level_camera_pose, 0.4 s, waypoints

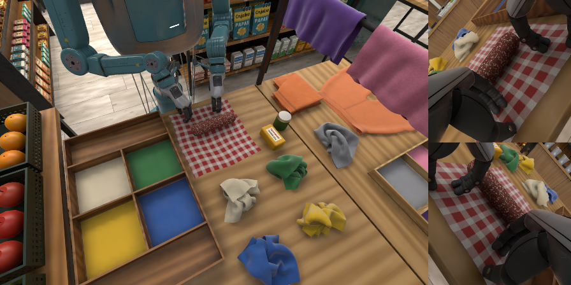R -101 614 519, 0 100 0, 67 0 -74, 26, tips 15 26 125, 21 67 125, 4 67 125. L 27 614 576, 0 100 0, -14 0 99, 26, tips 15 -27 125, 21 -67 125, 4 -67 125. Base. Camera 1379, 3 85 53, 100 -4 0
R475654380500600500567500426026t500500500i500500500m500500500 L507654394500600500486500599026t500500500i500500500m500500500 B500500500

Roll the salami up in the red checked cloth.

R475654380500600500567500426015t500506500i500496500m500495500 L507654394500600499487501599015t500494500i500505500m501504500
